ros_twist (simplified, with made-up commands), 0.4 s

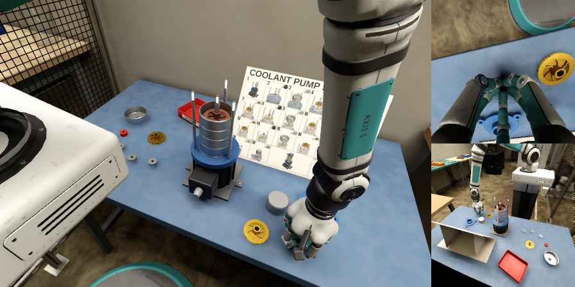R 368 -379 25, 0 0 -100, 86 50 0, 13, tips 0 -14 146, 14 -5 146, 8 12 146, -9 12 146, -14 -5 146. Base. Camera 34 -304 584, 66 33 -68, 48 -88 3

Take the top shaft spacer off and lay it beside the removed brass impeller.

twist: {linear: {x: -0.001, y: 0.000, z: -0.022}, angular: {x: 0.00, y: 0.00, z: 0.00}}
gripper: {position: 0.000}
thumb: {thumb_x: 0.000, thumb_y: 0.000, thumb_z: 0.000}
index: {index_x: 0.000, index_y: 0.000, index_z: 0.000}
middle: {middle_x: 0.000, middle_y: 0.000, middle_z: 0.000}
ring: {ring_x: 0.000, ring_y: 0.000, ring_z: 0.000}
little: {little_x: 0.000, little_y: 0.000, little_z: 0.000}
cmd_vel: {linear: {x: 0.000, y: 0.000}, angular: {z: 0.000}}
